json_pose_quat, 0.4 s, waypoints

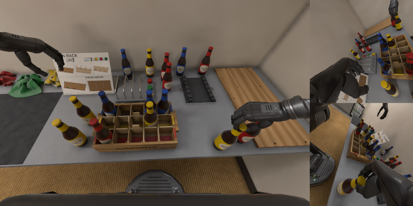R 276 -328 1006, 1 0 -100, 35 94 0, 20, tips 15 30 124, 21 66 125, 4 64 125, -13 59 122, -28 61 110. L 441 380 1145, 5 -7 -100, -57 82 -9, 40, tips 15 -19 125, 21 -74 125, 4 -74 126, -13 -75 122, -28 -76 110. Base. Head 0 52. Camera 72 0 1423, 61 0 -79, 0 -100 0
{"right": {"position": [0.276, -0.328, 1.006], "rotation": [0.003, 0.176, 0.984, 0.001], "gripper": 0.020, "thumb": [0.015, 0.030, 0.124], "index": [0.021, 0.066, 0.125], "middle": [0.004, 0.064, 0.125], "ring": [-0.013, 0.059, 0.122], "little": [-0.028, 0.061, 0.110]}, "left": {"position": [0.441, 0.380, 1.145], "rotation": [0.012, -0.298, 0.954, -0.042], "gripper": 0.040, "thumb": [0.015, -0.019, 0.125], "index": [0.021, -0.074, 0.125], "middle": [0.004, -0.074, 0.126], "ring": [-0.013, -0.075, 0.122], "little": [-0.028, -0.076, 0.110]}, "base": [0.000, 0.000, 0.000], "head": [0.001, 0.900]}

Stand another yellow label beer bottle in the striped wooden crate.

{"right": {"position": [0.276, -0.329, 1.030], "gripper": 0.005, "thumb": [0.016, 0.043, 0.120], "index": [0.021, 0.059, 0.123], "middle": [0.004, 0.059, 0.123]}, "left": {"position": [0.442, 0.379, 1.145], "thumb": [0.015, -0.020, 0.125]}, "head": [-0.002, 0.900]}
